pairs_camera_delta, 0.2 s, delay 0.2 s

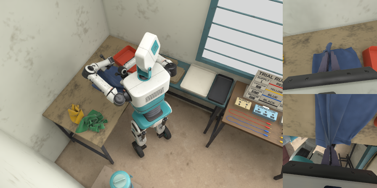R -98 -46 2007, 25 60 76, 50 -75 43, 4. L -391 -241 2070, -47 17 86, 50 -75 43, 10. Base. Camera 2596, -4 -52 -85

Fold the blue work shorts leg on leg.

R: position x=-7 y=+6 z=-4 rotation rx=-0.1 ry=-1.1 rz=-1.8 grip=-4 | L: position x=-14 y=+15 z=-9 rotation rx=-0.5 ry=-1.1 rz=-1.7 grip=-4 | base forward=+0 left=+0 turn_left=-1.4
